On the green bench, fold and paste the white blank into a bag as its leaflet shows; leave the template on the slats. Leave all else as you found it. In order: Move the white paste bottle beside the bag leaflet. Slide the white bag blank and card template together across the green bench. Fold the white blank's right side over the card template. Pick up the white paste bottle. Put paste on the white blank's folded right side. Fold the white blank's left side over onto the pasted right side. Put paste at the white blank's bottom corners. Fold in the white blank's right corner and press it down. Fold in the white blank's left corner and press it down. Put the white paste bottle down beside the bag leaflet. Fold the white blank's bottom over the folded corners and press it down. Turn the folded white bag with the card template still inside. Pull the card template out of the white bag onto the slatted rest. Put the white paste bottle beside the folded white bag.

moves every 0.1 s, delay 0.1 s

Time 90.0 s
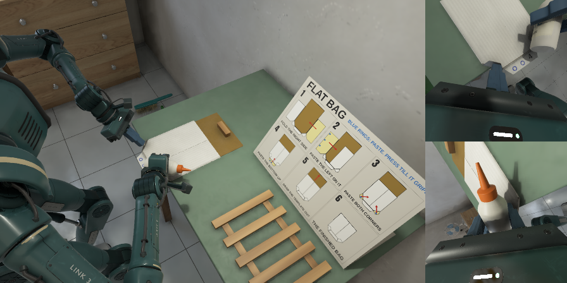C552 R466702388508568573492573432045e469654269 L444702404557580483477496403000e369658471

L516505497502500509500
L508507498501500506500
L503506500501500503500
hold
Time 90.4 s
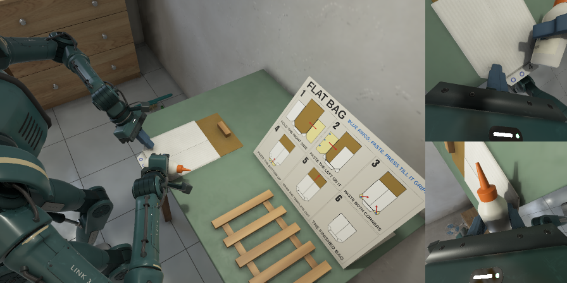C552 R466702388508568573492573432045e469654269 L450704403548587486478496403000e378658468

hold
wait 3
R501501500
hold
L501501500
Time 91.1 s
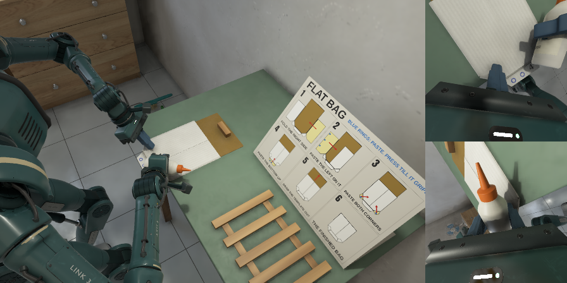C552 R466702388508568573492573432045e469654269 L450704403547587486477496403000e378658468

hold
R501500500
hold
L500501500
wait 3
L501500500
R501499500
hold
L500500500
hold
hold
L500500499
hold
hold
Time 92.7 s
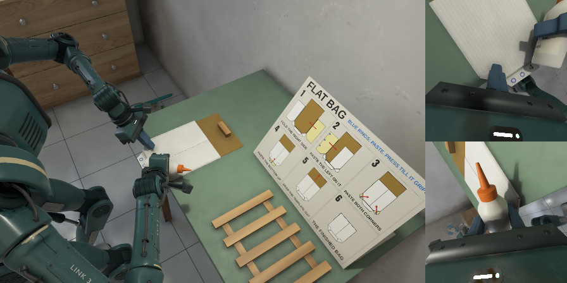C552 R467702388508568573492573432045e469653269 L450704403547587486478497403000e378658468

hold
R500499501
L500499500
hold
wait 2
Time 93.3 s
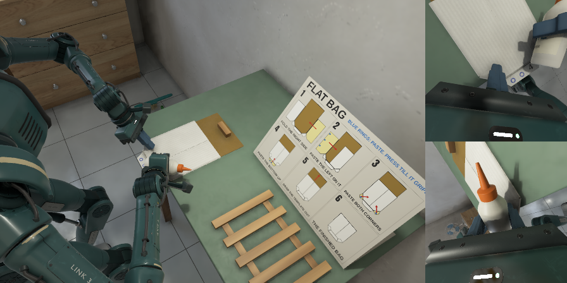C552 R467702388508568573492573432045e469654270 L450704403547587486478497403000e378658468

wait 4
R500499500
hold
hold
R500497500 L500498500
R500486500 L498489502500499500500
R500474501501501501500 L496481506500498499500
R499472504501506506500 L489484518499495496500
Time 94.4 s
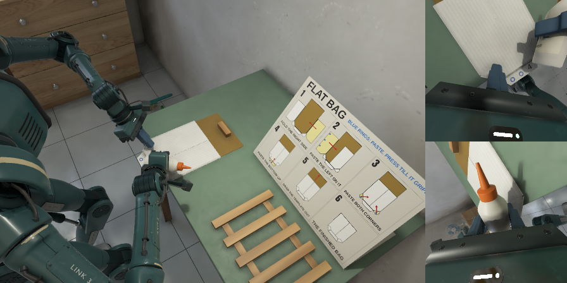C552 R467696389508568573491573433045e470651269 L449700404548587487479497402000e377656469

R498478508502512512500 L482493532500491493500
R496483513505520521500 L476499542500488492500
R494486517507527528500 L474501546500487491500
R493489520507530532500 L473504548499487490500
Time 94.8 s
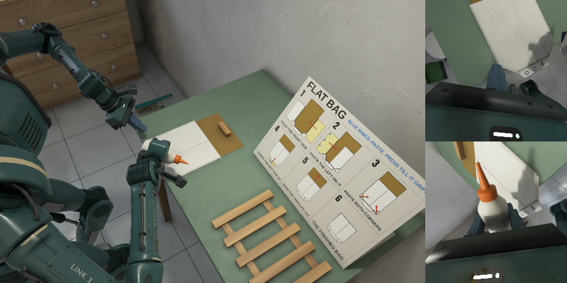C552 R466689392509566574461571442045e470654271 L442698417558582493492498400000e364653475

R492492522507530533500 L473505549499487490500
R489497524507529532500 L473504548500487491500
R485500526508527530500 L475501543500488491500
R480503530508526530500 L484501527500493494500
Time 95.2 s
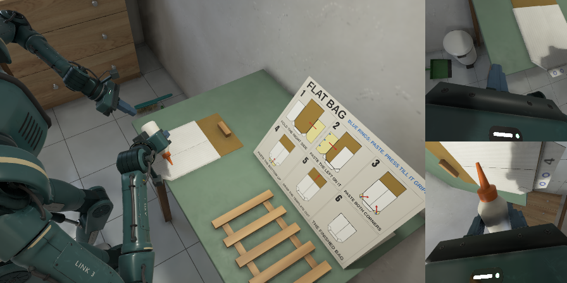C552 R462687403511562578411540481045e460674284 L429700439570571506513496401000e334642478

R477505532508526531500
R477510530508525530500 L500500501
R480514525508522526500
R488519515505514515500
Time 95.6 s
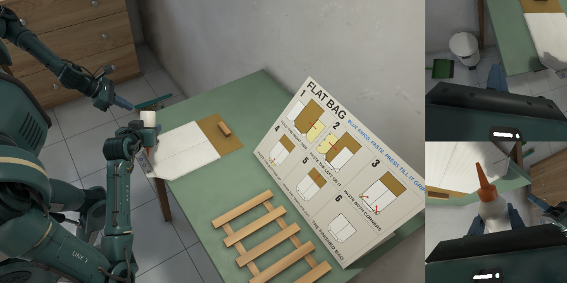C552 R454690414513559580401503514045e446687297 L428700442571570507514496401000e331640478

R496521507502505505500
R500514502
R500505500
hold
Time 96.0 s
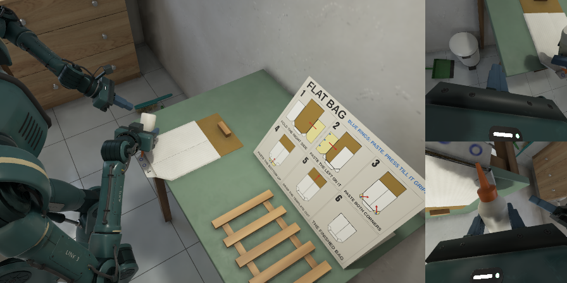C552 R453697417515557581403494522045e436691300 L428700442571570508514496401000e331640478

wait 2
R499502499
R499504499
R499505499
R499504500
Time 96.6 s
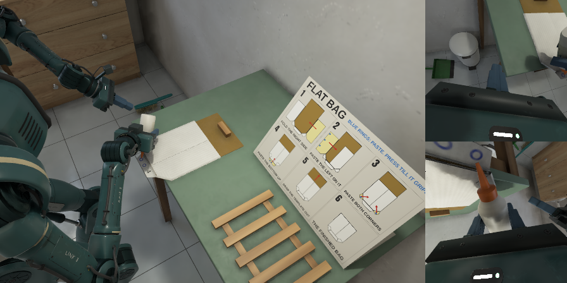C552 R452698417515557581403494522045e436692299 L428700442571570508514496401000e331641478

R500503500
R500500499
R503493495
R506488490
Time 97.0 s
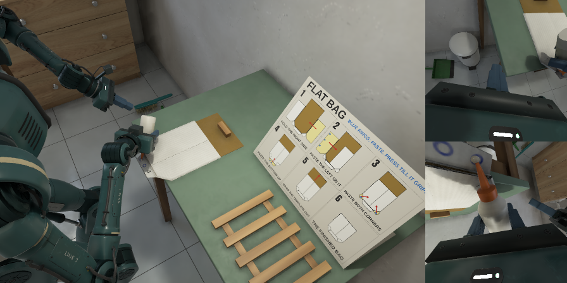C552 R452699417515557580403494522045e436692299 L428700442571570508514496401000e331641478

R508493487
R507503487
R504508492
R501507497
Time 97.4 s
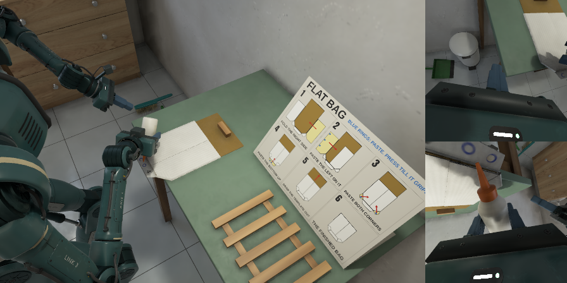C552 R455697412515557581403494522045e438690294 L428700442571570508514496401000e331641478

R500505500
hold
R500500500
hold
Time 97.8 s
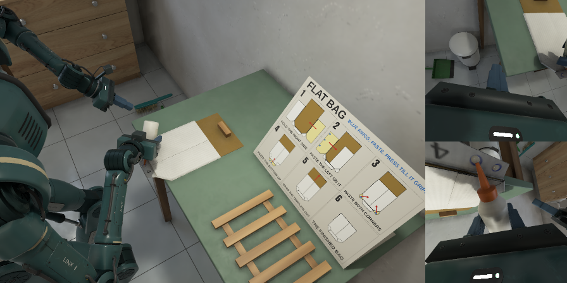C552 R455699411515557581403494522045e437690293 L428700442571570508514496401000e331641478

hold
hold
R500501500
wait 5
R501482501500500500500
R502465501500499499500
R508461499499496492500
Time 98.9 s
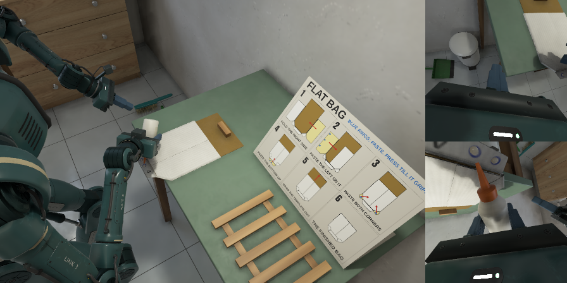C552 R455695411515558580403494522045e438690294 L428700442571570508514496401000e331641478

R516469497498491484500
R526478495496486474500
R533484494495482467500
R537488492495480464500
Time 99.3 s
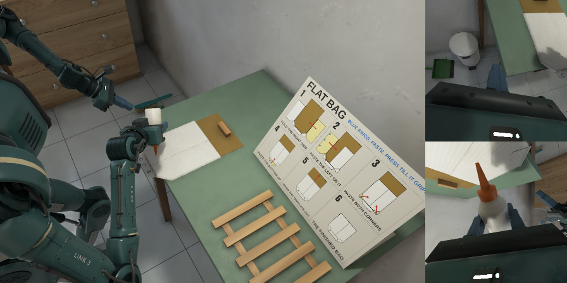C552 R465682410520556580405530503045e455681293 L428700442571570508514496401000e331641478

R538488491495480464500
R539488490494480463500
R541489490493481463500
R542491490491482463500
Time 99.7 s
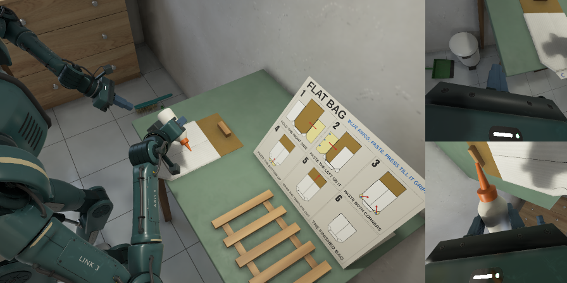C552 R482676406525552582437573473045e469664283 L428700442571570508514496401000e331641478

R541493490489484463500
R541497490488486463500
R540500490486488464500
R541502489485491464500
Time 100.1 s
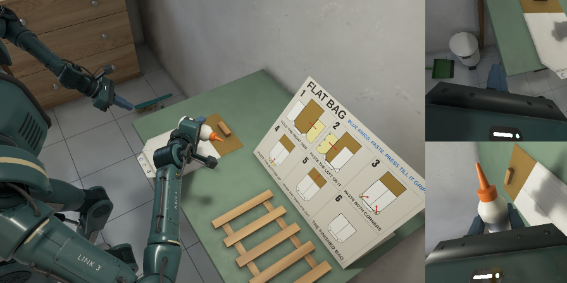C552 R496675403534550580484586453045e475652279 L428700442571570508514496401000e331641478

R542503489484494464500
R543505489482497463500
R543507489481499463500
R542508489481500463500
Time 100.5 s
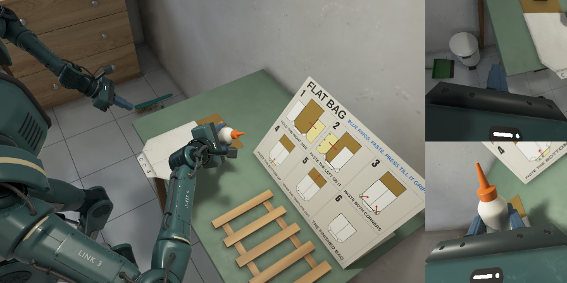C552 R514677398554546571531567433045e478646279 L428700442571570508514496401000e331641478

R542509489481500463500
R541511489482501464500
R537513490484501467500
R526519493488500476500
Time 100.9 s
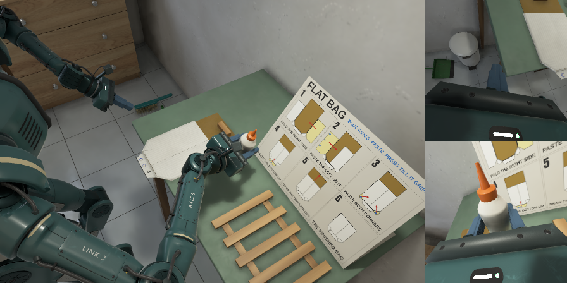C552 R532682393575529559555522420045e478649283 L428700442571570508514496401000e331641478

R516525496493500485500
R507529498497501493500
R502529499
R500522499500500500500
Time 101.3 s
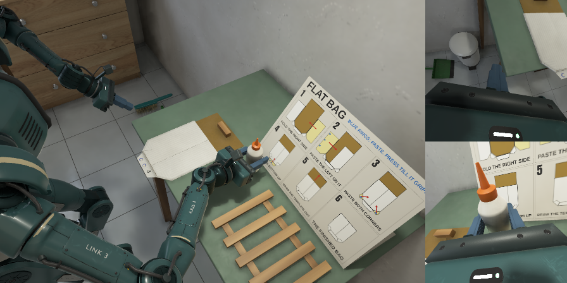C552 R539694391580520557557502418045e475658287 L428700442571570508514496401000e331641478

R499513499
R499505500
R499502500
hold
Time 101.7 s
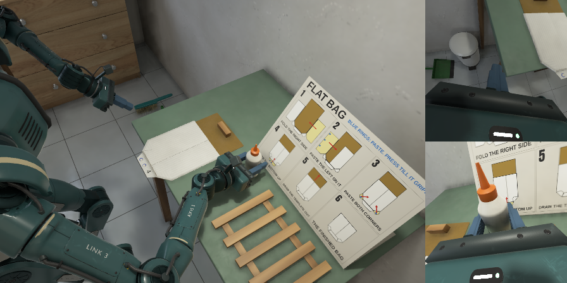C552 R539698391580520557558502418045e474659288 L428700442571570508514496401000e331641478

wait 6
R500501499500500500530
hold
hold
hold
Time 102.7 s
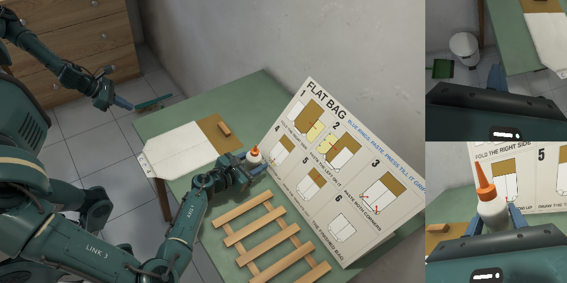C552 R538698391580520557558503418057e474660288 L428700442571570508514496401000e331641478

hold
hold
R492497494
R479493482
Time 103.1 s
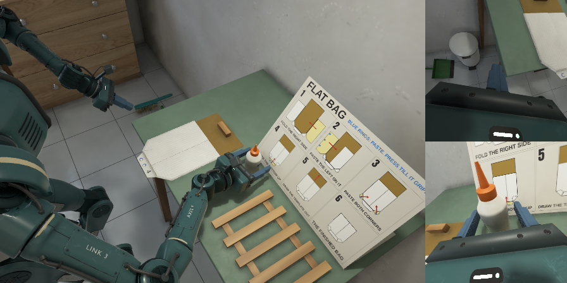C552 R539698391580520557558503418075e474660288 L428700442571570508514496401000e331641478

R467491474 L509500497
R462490473499499501500 L525500491500503500500
R459492479498498502460 L537500486500505500500
R454496488495496504460 L540500485500506500500
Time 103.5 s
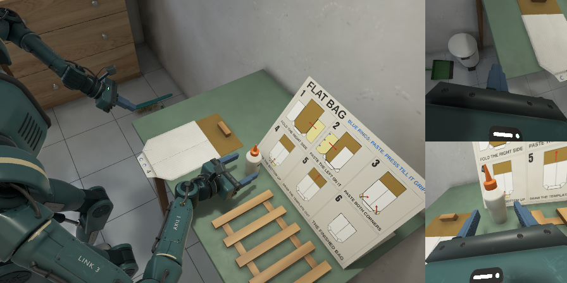C552 R526694382579521557558503418075e471656276 L432700440571570506513496401000e335644478

R447501496492494507460 L539499485500506500500
R440504502490493508460e502492496 L539499485500506500500
R435506505489492509460 L539499485500506500500
R432507506488491510460 L539499485500506500500
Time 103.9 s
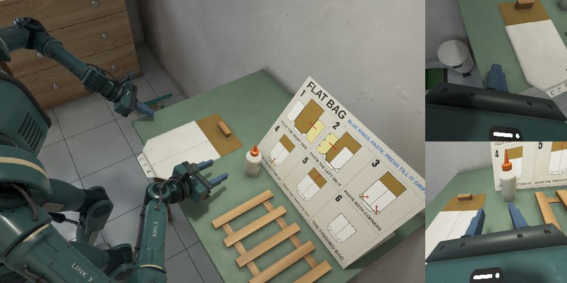C552 R504694379573533560564500423047e470652270 L449700434571570500504496400000e352651477

R431506506488490511462 L538500485500506500500
R432505507488490511500 L537500485500505500500
R432505507488491511500 L531503487500504500500
R431506506488491510500 L521510490500503499500
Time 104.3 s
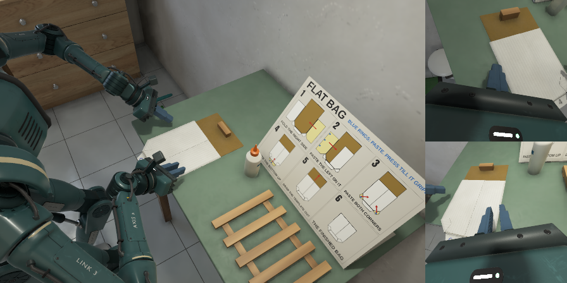C552 R475697381558553561574498432011e471655274 L466700427571570494496496400000e368654473

R436509506489492509500 L511514494
R445513507492493508500 L503512498
R456519509495495505500 L500507500500500500500
R468525511497498502500
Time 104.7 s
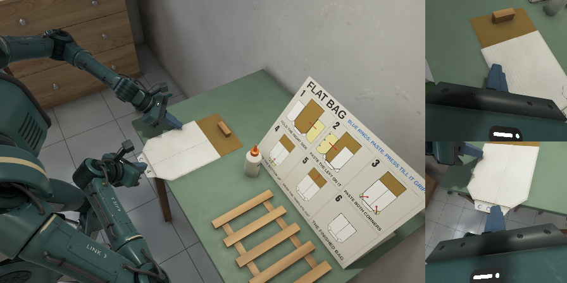C552 R448701384543569558581499442000e470665288 L472704425571570492493496400000e373657470

R480522509
R491511505
R498503501
hold
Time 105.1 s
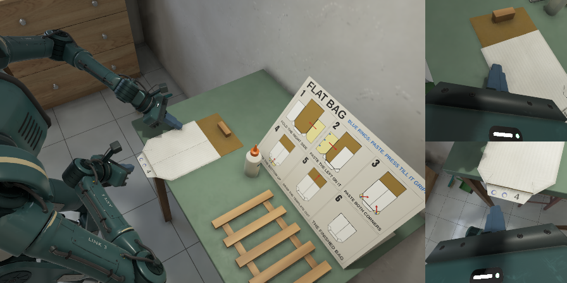C552 R438709387541571557582498443000e466672295 L472705425572569492493496400000e373657470

hold
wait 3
R501499501
hold
hold
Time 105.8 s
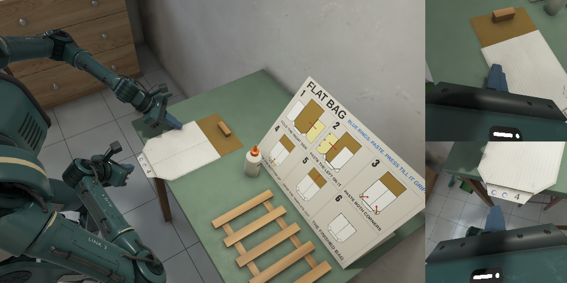C552 R438709387541571557582499443000e466672295 L472705425572569492493496400000e373657470

hold
R505511503
R511521506
R515519508500500501500
R515508509
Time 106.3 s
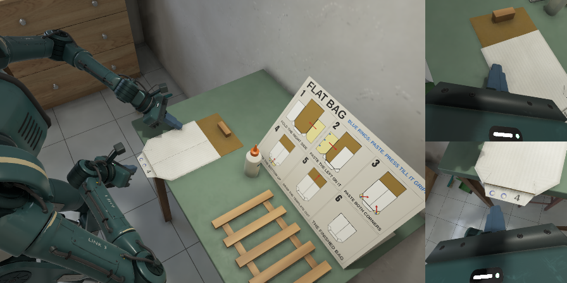C552 R441714389541571557582498443000e466672294 L472705425572569492493496400000e373657470

R511491506500500500500
R505479503
R505477504 L499502500
R507483506499500500500
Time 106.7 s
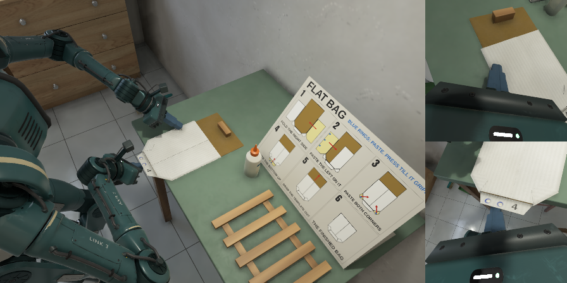C552 R445710391540572557582499443000e469669296 L472705425572569492493496400000e373657470

R511489507496500502500
R514493509493500504500
R515496514490500506500
R515500518489500507500
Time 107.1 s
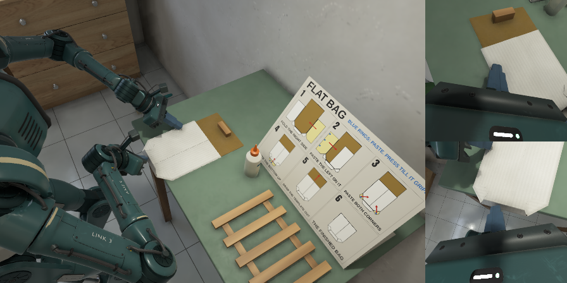C552 R449706394538576553582498443000e472666299 L472705425572569492493496400000e373657470

R511505514491500506500
R507508507494500504500
R503506502
hold
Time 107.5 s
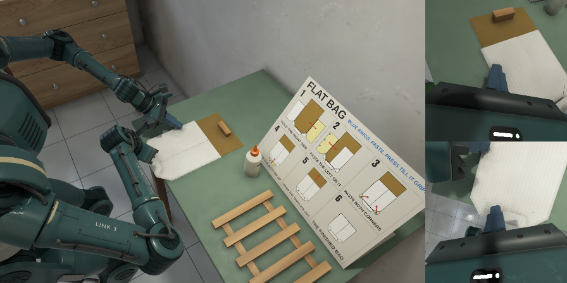C552 R454708399531585542582498443000e475663307 L472705425572569492493496400000e373657470

hold
hold
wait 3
R500501500
hold
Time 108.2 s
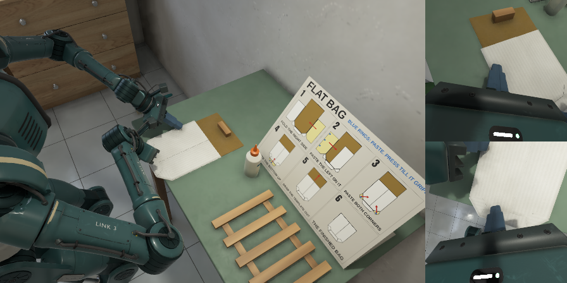C552 R454709399531585542582498443000e474663307 L472705425572569492493496400000e373657470

R500501500499500500500
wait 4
R500500499
L499501501
hold
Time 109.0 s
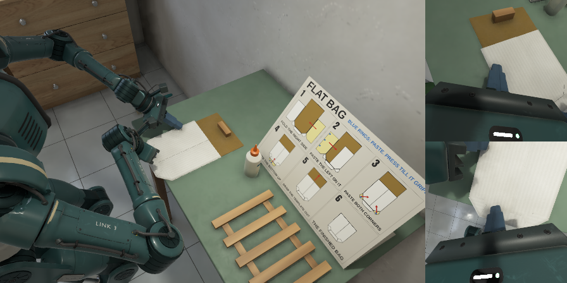C552 R454709399531586541582497443000e475663308 L472705425572569492493496400000e373657470

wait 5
L500501500
hold
hold
hold
R500500499
L500500500
R500500500
hold
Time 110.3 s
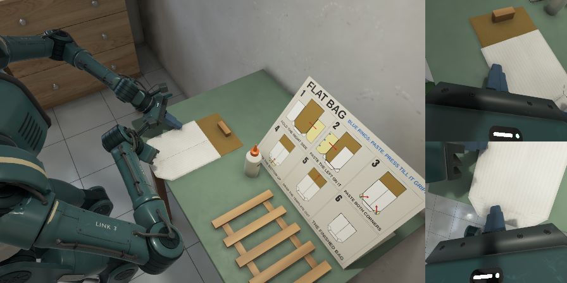C552 R454709399531586541582497443000e475663307 L471705425571570492493496400000e373657471

hold
R501499500
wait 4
L500499500
hold
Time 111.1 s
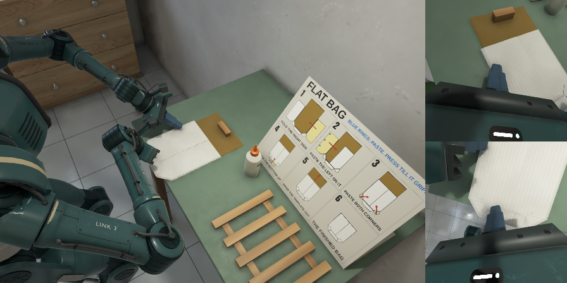C552 R454708399531586541582497443000e475663307 L471705425571570492493496400000e373656471

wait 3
R500499500
hold
R500499501
hold
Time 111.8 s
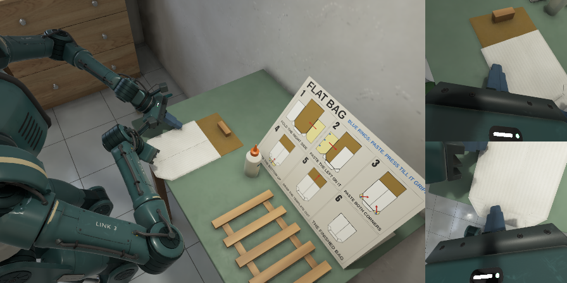C552 R454708399531586541582497443000e475663307 L471704425571570492493496400000e373656471

R500498500 L500498500
R500487500 L499489502
R503475501500500500540 L495481505
R511474506501503500540 L483483513500498500500
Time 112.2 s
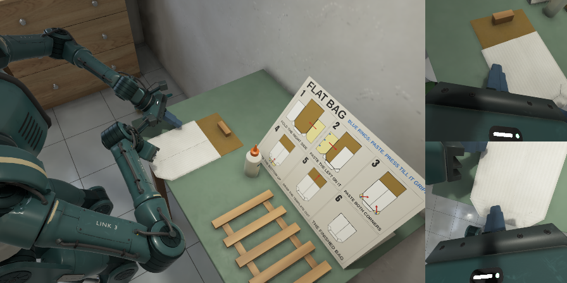C552 R454704399531586541582498443000e475662308 L471701425571570492493496400000e373655471

R522480510501506499540 L470489521500497500500
R535486514501509499540 L462494528500496500500
R545489517501512499540 L459496530500496500500
R551492519502513499540 L458497529500496500500
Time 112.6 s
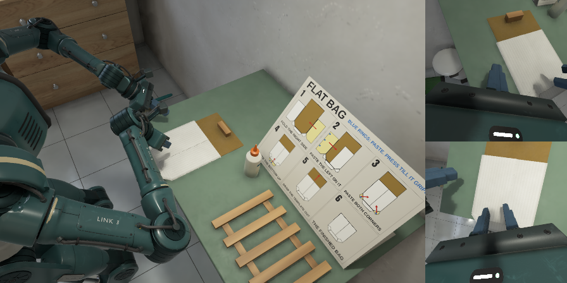C552 R466696404536585539576498435034e478658311 L458697435572570496498496400000e361650477

R553494520502513499540 L461497526500497500500
R550497520500513500537 L476497516500498500500
R545500521498512502500 L491499506
R542504524495511506500
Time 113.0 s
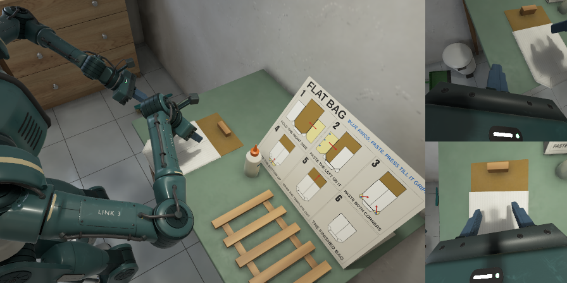C552 R488694412543585532562498422070e480654317 L445695444572570499502496400000e344642480

R539507527493511509500
R534509527493510510500
R529509524493509509500
R518506515495506506500
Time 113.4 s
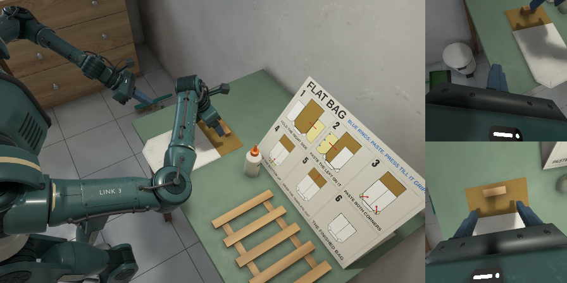C552 R504698423535592517550497413085e478649334 L445696444572570499502496400000e344642480

R507502506
R501501500
hold
hold
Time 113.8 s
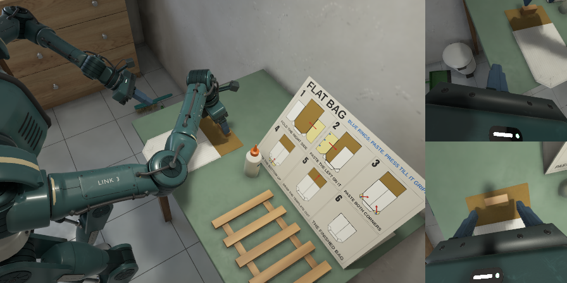C552 R507699425532594513547496412085e476646342 L445695444572570499502496400000e344642480

hold
R505510502
R509519504
R508521505500499500500
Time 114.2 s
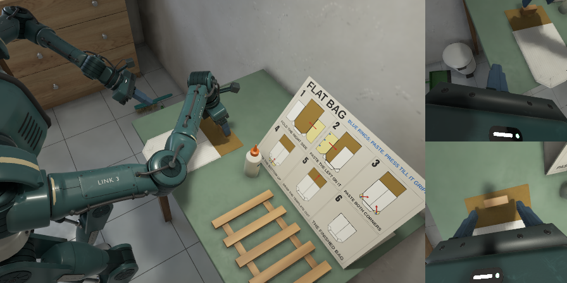C552 R508701426532594513547496412085e475647342 L445695444572570499502496400000e344642480

R506516504
R505513503 L500500500
R504510502
R502505501
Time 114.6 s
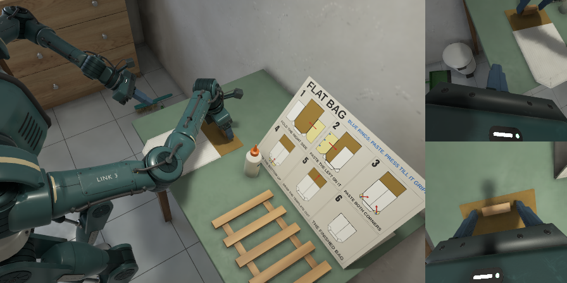C552 R511708427532594513547496412085e472648346 L445695444572570499502496400000e344642480

R501501500
hold
R500500500500500500460
R500500500500500500460
R500500500500500500460
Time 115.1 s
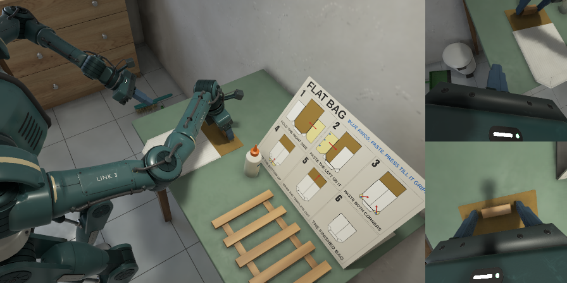C552 R511709427532594513547496412079e472648346 L445696444572570499502496400000e344642480

R500500500500500500460
R500500500500500500460
R500500500500500500490
R500500500500500500490
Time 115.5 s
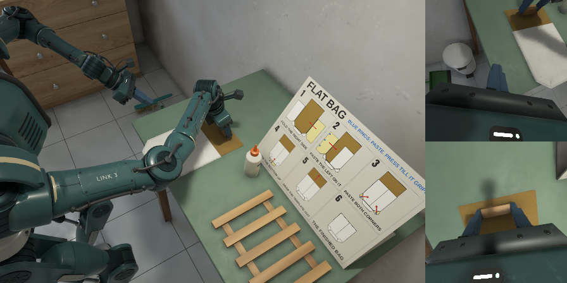C552 R511709427532594513547496412059e472648346 L445696444572570499502496400000e344642480

R500500500500500500490
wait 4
R500493499501501498500
R500487497502502497500
R501486492502507497500
R501490488501512498500
